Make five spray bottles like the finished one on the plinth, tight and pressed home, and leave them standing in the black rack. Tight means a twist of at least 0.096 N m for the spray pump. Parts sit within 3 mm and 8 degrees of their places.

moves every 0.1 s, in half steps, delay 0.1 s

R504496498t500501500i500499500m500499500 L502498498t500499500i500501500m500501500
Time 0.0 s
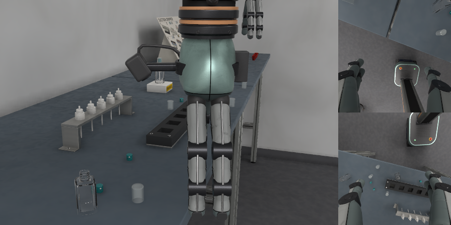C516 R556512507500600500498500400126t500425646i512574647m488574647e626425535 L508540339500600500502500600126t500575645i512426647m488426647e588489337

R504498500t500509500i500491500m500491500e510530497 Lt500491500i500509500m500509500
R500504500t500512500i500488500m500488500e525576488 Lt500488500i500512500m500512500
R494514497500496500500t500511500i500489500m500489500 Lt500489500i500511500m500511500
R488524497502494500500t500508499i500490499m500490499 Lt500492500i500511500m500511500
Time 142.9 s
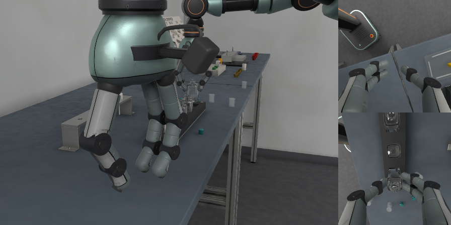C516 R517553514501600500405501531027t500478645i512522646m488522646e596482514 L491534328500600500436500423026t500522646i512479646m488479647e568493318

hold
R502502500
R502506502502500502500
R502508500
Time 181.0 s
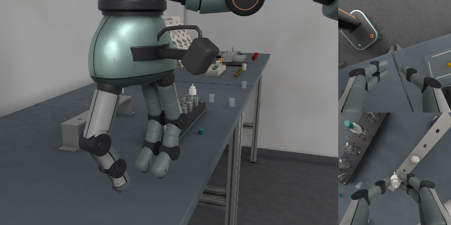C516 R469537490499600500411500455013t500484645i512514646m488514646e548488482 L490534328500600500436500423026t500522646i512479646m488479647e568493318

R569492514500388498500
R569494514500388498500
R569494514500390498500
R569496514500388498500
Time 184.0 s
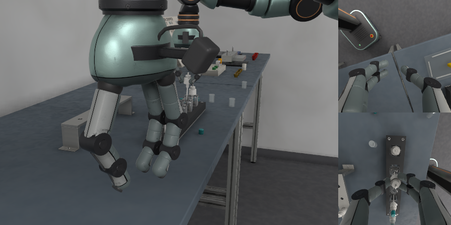C516 R512545499500600500597500477013t500484645i512514646m488514646e592490503 L491534328500600500436500423026t500522646i512479646m488479647e568493318

R502510500
R502510498
R502510498
R502510500
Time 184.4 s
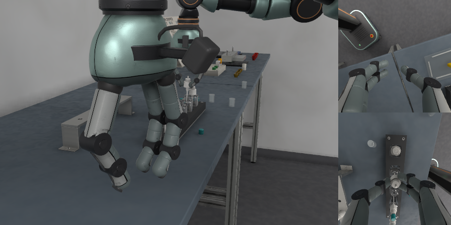C516 R512547499500600500597500477013t500484645i512514646m488514646e592491502 L491534328500600500436500423026t500522646i512479646m488479647e568493318

R500510500
R500508500
R502508500
R502510500
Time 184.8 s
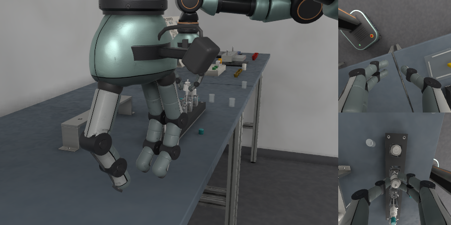C516 R512550499500600500597500477013t500484645i512514646m488514646e592491500 L491534328500600500436500423026t500522646i512479646m488479647e568493318

R502510500
R502510500
R502510500
R502510500
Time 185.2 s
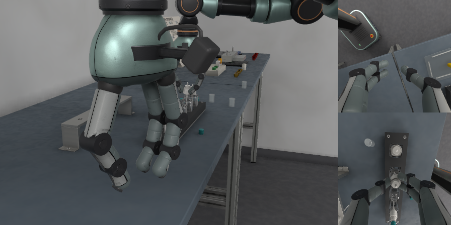C516 R512552499500600500597500477013t500484645i512514646m488514646e592492500 L491534328500600500436500423026t500522646i512479646m488479647e568493318

R502510500
hold
hold
R502500500500534500500
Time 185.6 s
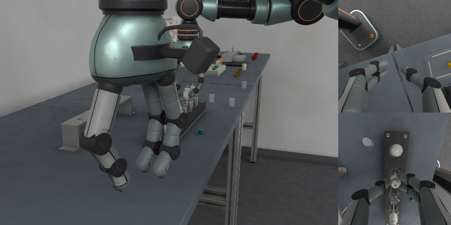C516 R512554499500600500597500477013t500484645i512514646m488514646e592492499 L491534328500600500436500423026t500522646i512479646m488479647e568493318

R502500500500570502500t500516494i500486494m500487495
R502500500500594502500t500517493i500485494
R502500502500608500500m500486495
R502500502500616500500m500487495
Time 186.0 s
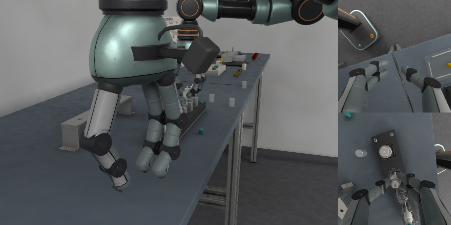C516 R512554499500600500572500430013t500484645i512514646m488514646e592492499 L491534328500600500436500423026t500522646i512479646m488479647e568493318

R502500500500618502500
R504500500500618502500
R504500500500618500500
R504500500500616500500
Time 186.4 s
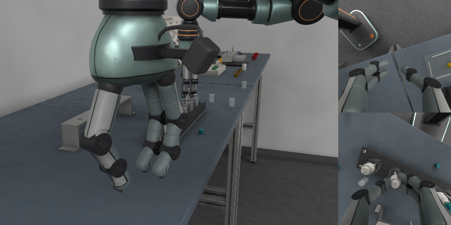C516 R512554499500600500504500400013t500484645i512514646m488513646e592492499 L491534328500600500436500423026t500522646i512479646m488479647e568493318

R504500500500618502500
R504500500500618502500
R504500500500618500500
R502500500500618500500
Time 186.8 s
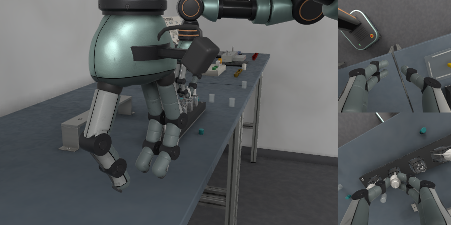C516 R512554499499600500427500432013t500484645i512514646m488513646e592492499 L491534328500600500436500423026t500522646i512479646m488479647e568493318

R502500498500618502500
R502500498500618502500
R502500498500620502500
R502500500498618500500
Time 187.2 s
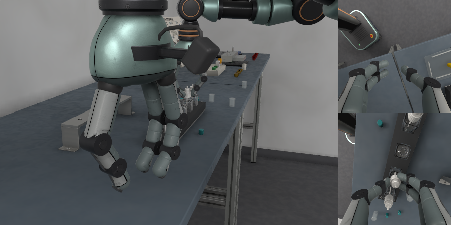C516 R512554499500600501401500512012t500484645i512514646m488513646e592492499 L491534328500600500436500423026t500522646i512479646m488479647e568493318

R502500500498616500500
R502500500500618500500
R502500498502620502500
R502500498500620502500
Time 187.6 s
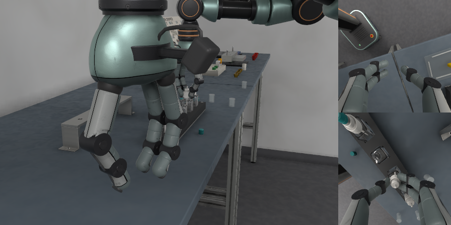C516 R512555499500600500445500583012t500484645i512514646m488513646e592492499 L491534328500600500436500423026t500522646i512479646m488479647e568493318

R502500500500620502500
R500500500500616500500
R500500500500616500500
R500500500500618500500
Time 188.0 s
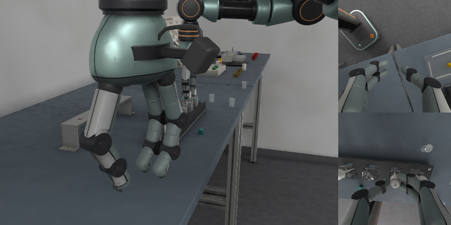C516 R512555499500600500528500596012t500484645i512514646m488513646e592492498 L491534328500600500436500423026t500522646i512479646m488479647e568493318

R502500500500614502500
R502500500500606502500
R502500500500586500500
R502500500500550500500
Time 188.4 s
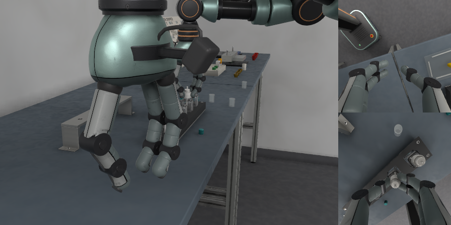C516 R512555499500600500590500544012t500484645i512514646m488513646e592492498 L491534328500600500436500423026t500522646i512479646m488479647e568493318

hold
hold
R502500500500500500500
Rt500513495i500489496m500490497
R502500500500498500500t500505499i500496499m500497499
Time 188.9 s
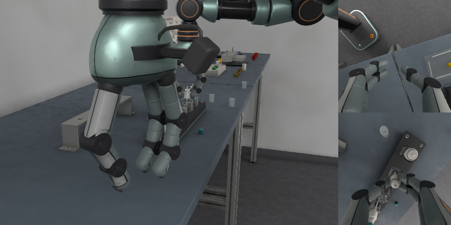C516 R512555499500600500597500523013t500484645i512514646m488513646e592492498 L491534328500600500436500423026t500522646i512479646m488479647e568493318

R502500500500496500500t500499500i500501500m500501500
R502500500500496500500t500498500i500502500m500502500
R502500500500496500500t500497500i500503500m500503500
R502500500500492500500t500497500i500504500m500504500
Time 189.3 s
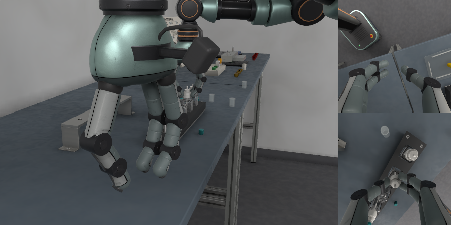C516 R512555499500600501597500526017t500482646i512515646m488515646e592492498 L491534328500600500436500423026t500522646i512479646m488479647e568493318

R502498500500486500500
R502496500500460500500i500503500
R500494498500432500500m500502500
R502494498500406500500
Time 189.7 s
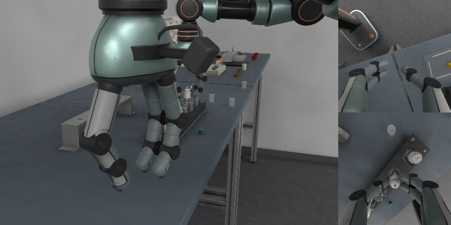C516 R512555499500600501589500545023t500479646i512519646m488519646e592492498 L491534328500600500436500423026t500522646i512479646m488479647e568493318

R502496498500390500500t500499500i500501500
R504498498500382500500
R504498498500382500500
R504498500500380500500
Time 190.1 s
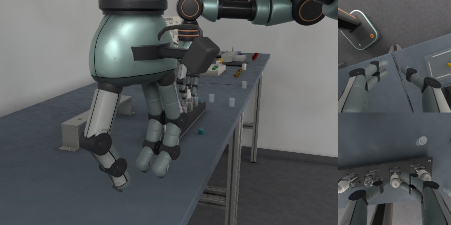C516 R512554498500600500520500598025t500478646i512520646m488520646e592492498 L491534328500600500436500423026t500522646i512479646m488479647e568493318

R504498500500380500500
R504498500500384498500
R502498500500382498500
R502498502500380500500
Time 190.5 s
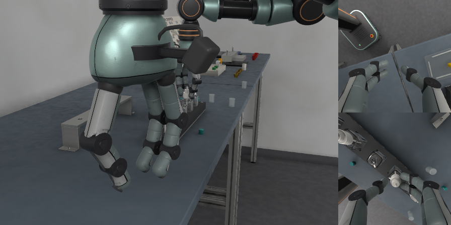C516 R513554498500600500446500584025t500478646i512520646m488520646e593492498 L491534328500600500436500423026t500522646i512479646m488479647e568493318

R504500502500382500500
R504500502500382500500
R502498502500380500500
R502498502500382500500
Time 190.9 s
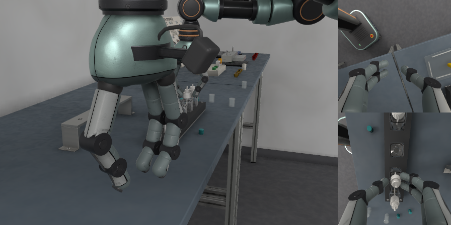C516 R513554499500600500401500513025t500478646i512520646m488520646e593492499 L491534328500600500436500423026t500522646i512479646m488479647e568493318

R502498502500384498500
R502498502500384498500
R500498500500382500500
R500498500500382500500
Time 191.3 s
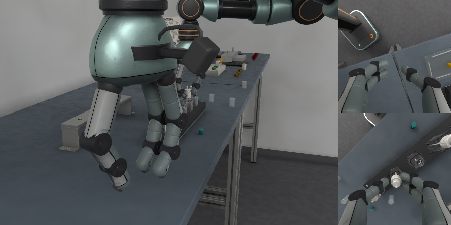C516 R513554499500600500426500433025t500478646i512520646m488520646e592492499 L491534328500600500436500423026t500522646i512479646m488479647e568493318

R500498500500384500500
R500498500500382500500
R500498500500380500500
R498498500500382500500
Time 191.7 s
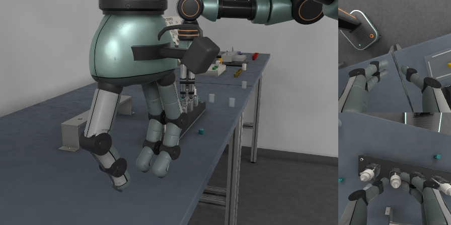C516 R512554499500600500503500400025t500478646i512520646m488520646e592492499 L491534328500600500436500423026t500522646i512479646m488479647e568493318

R498500498500382500500
R500500498502382500500
R502498498502382500500
R502498498500396500500
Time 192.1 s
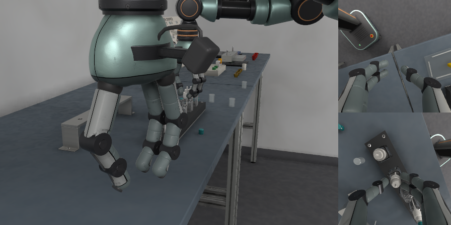C516 R512554499500600500578500438025t500478646i512520646m488520646e592492499 L491534328500600500436500423026t500522646i512479646m488479647e568493318

R502498498500416500500
R502498500500450500500
hold
hold
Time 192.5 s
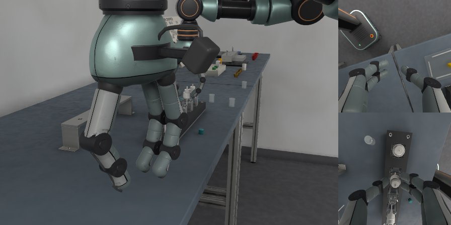C516 R512554499500600500599500484025t500478646i512520646m488520646e592492499 L491534328500600500436500423026t500522646i512479646m488479647e568493318

hold
R502500500500502500500t500506500i500495500m500495500
R502502500500504500500
R502502500500504500500t500506499
R502500500500506500500t500503500i500495500m500495500
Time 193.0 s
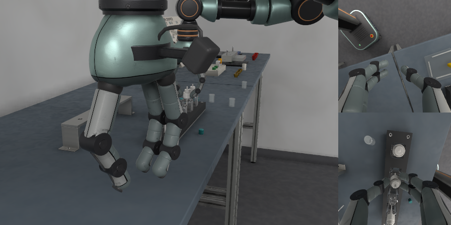C516 R512555499500600500598500483018t500482646i512517647m488517646e592492499 L491534328500600500436500423026t500522646i512479646m488479647e568493318

R502500498500508500500t500501500i500495500m500501500
R502500500500514500500t500504498i500498499m500497499
R502500500500538500500t500512495i500494497m500492497
R502500500500568502500t500518492i500489495m500487495
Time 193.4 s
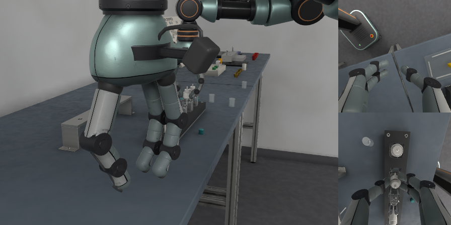C516 R512555499500600500596500473015t500483646i512515647m488516647e591492498 L491534328500600500436500423026t500522646i512479646m488479647e568493318

R502500500500592502500t500514494i500491496m500490496
R504498502500610500500t500513495m500490496
R504498502500618500500i500491497
R504498500500620500500t500515494i500489496m500488496
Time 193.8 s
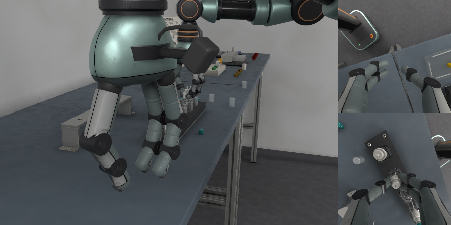C516 R512555499500600500565500424013t500485645i512515646m488515646e592492499 L491534328500600500436500423026t500522646i512479646m488479647e568493318

R504498500500620502500t500517493i500488496m500487495
R504498500500620502500t500518492i500487495m500486495
R504498500500620500500t500517492
R504498498500620500500
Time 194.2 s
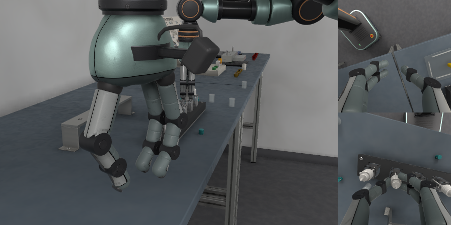C516 R512555499500600500483500401013t500486645i512515646m488515646e592492499 L491534328500600500436500423026t500522646i512479646m488479647e568493318

R504498498500620500500
R504500498500618502500
R502500498500620502500
R502498498500618500500
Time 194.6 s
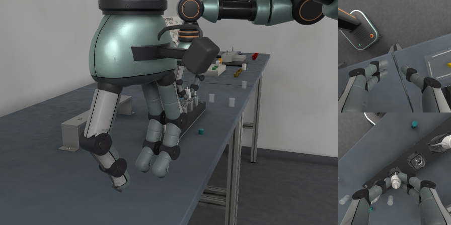C516 R513555499500600500414500450013t500486645i512515646m488515646e593492499 L490534328500600500436500423026t500522646i512479646m488479647e568493318

R502498498500616500500
R500498498500620500500
R500498498500618502500
R500498498500618502500
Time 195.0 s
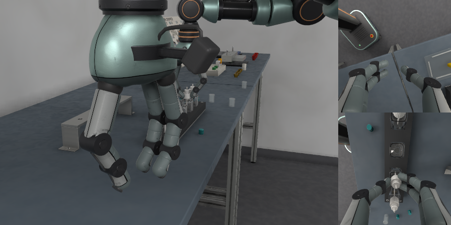C516 R513555499500600500406500533013t500486645i512515646m488515646e592492498 L491534328500600500436500423026t500522646i512479646m488479647e568493318

R502498498500618502500
R500500498500618500500
R500500498500618500500
R500498500500620502500
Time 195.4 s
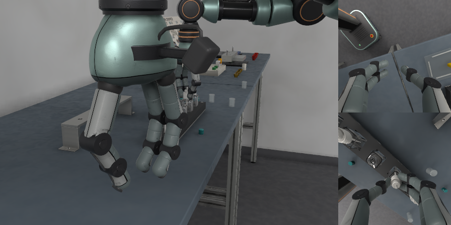C516 R512555498500600500464500593013t500486645i512515646m488515646e592492498 L491534328500600500436500423026t500522646i512479646m488479647e568493318

R500498500500620502500
R500498500500616500500
R500498500500618500500
R500500502500616502500
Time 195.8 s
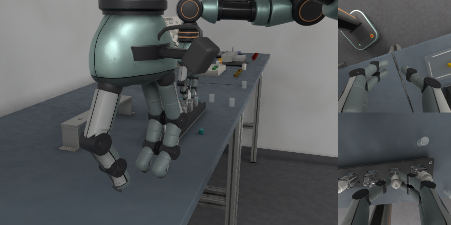C516 R512555498500600500548500588013t500486645i512515646m488515646e592493498 L491534328500600500436500423026t500522646i512479646m488479647e568493318

R502500502500604502500
R502498502500586500500
R502498500500550500500
hold
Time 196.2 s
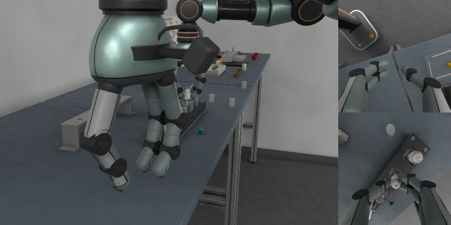C516 R512556499500600500595500531013t500486645i512515646m488515646e591492498 L491534328500600500436500423026t500522646i512479646m488479647e568493318

hold
hold
R502498500500498500500t500508497i500493498m500492498
R502498500500496500500t500501500i500499500m500499500
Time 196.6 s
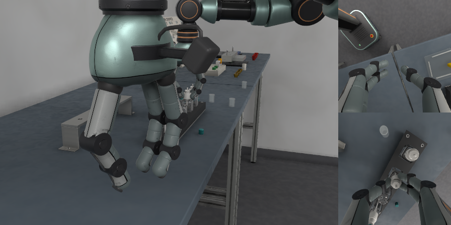C516 R512556499500600500597500523013t500486645i512515646m488515646e591493498 L491534328500600500436500423026t500522646i512479646m488479647e568493318

R502498500500494500500t500499500i500501500m500501500
R502498500500494500500t500498500i500503500m500503500
R502498500500494500500t500497499i500504499m500504499
R502498500500488500500
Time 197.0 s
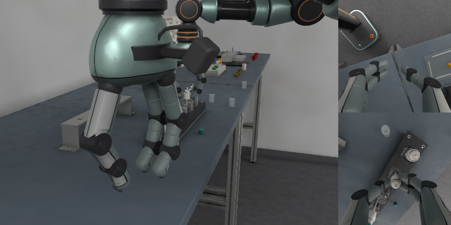C516 R512556499500600500596500527018t500483646i512517647m488518647e591493498 L491534328500600500436500423026t500522646i512479646m488479647e568493318

R502496498500462500500i500502500m500502500
R502494498500434500500t500498500
R504496498500408500500
R504498498500392500500i500501500
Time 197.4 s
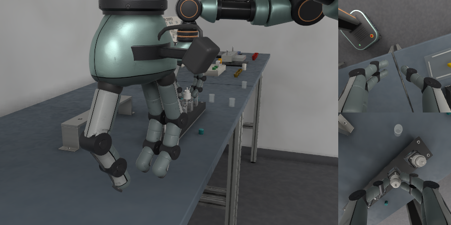C516 R512555499500600500581500558023t500480645i512520646m488520647e591493498 L491534328500600500436500423026t500522646i512479646m488479647e568493318

R504498498500386500500t500499500
R504498498500384500500
R504498500500386500500t500499501
R504498500500388500500
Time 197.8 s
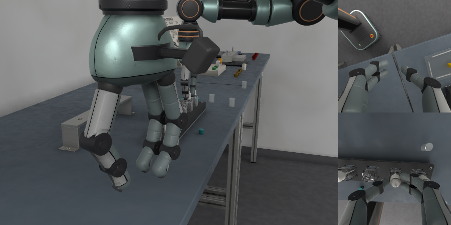C516 R512555498500600500511500599024t500479645i512520646m488520647e592492498 L491534328500600500436500423026t500522646i512479646m488479647e568493318

R504498500500386500500
R504498500500386500500
R502498500500384500500
R502498502500388498500
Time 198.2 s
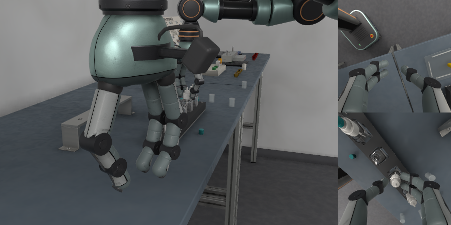C516 R513555498500600500433500574025t500478646i512521646m488520647e593492498 L491534328500600500436500423026t500522646i512479646m488479647e568493318

R502498502500386498500
R502498502500386500500
R502498502500384500500
R502498502500384500500
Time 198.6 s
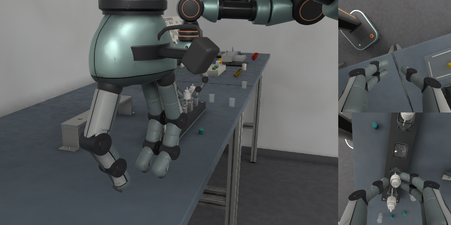C516 R513555499500600500400500490025t500478646i512521646m488520647e592492499 L490534328500600500436500423026t500522646i512479646m488479647e568493318

R502498502500384500500
R502500502500384500500
R500500502500386500500
R500498500500388500500
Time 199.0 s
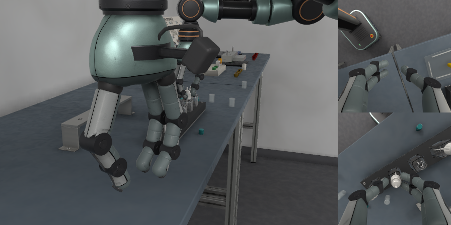C516 R513555499500600500433500425025t500478646i512521646m488520647e592492499 L491534328500600500436500423026t500522646i512479646m488479647e568493318

R500498500502386500500
R500498500502386500500
R500498500500384500500
R500498498500386498500
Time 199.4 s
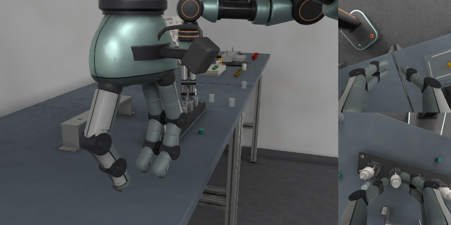C516 R512555499500600500511500401025t500479646i512521646m488520647e592492499 L491534328500600500436500423026t500522646i512479646m488479647e568493318

R500498498500398500500
R500498498500418500500
R502498500500450500500
hold
